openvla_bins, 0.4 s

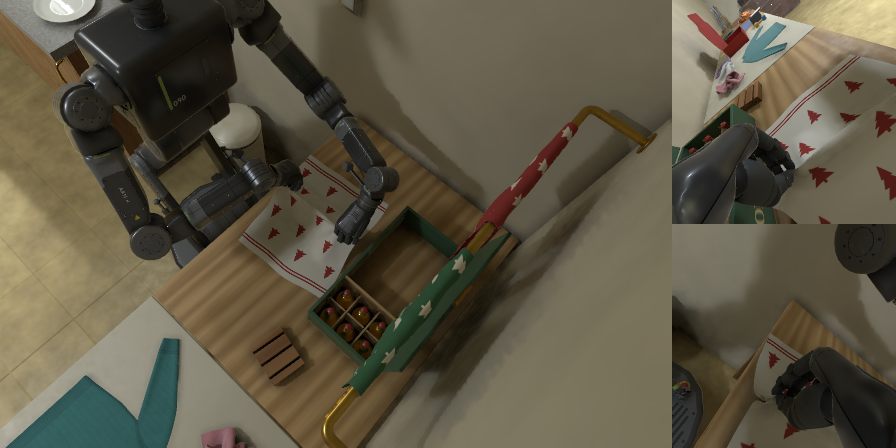R -157 -123 1375, -7 41 91, 66 -66 35, 0, tips 15 48 121, 24 55 125, 4 55 125, -13 51 122, -28 53 110. L 28 24 1321, -6 41 91, 66 -66 35, 0, tips 16 -46 121, 22 -58 126, 4 -55 124, -12 -52 122, -28 -55 109. Base. Camera 2052, 7 -41 -91

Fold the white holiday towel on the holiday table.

129 112 92 128 128 128 0 127 129 128 127 127 127 128 128 128 128 128 128 128 128 128 130 111 91 128 128 128 0 128 128 128 128 128 128 128 129 127 128 128 128 128 128 128 128 128 128
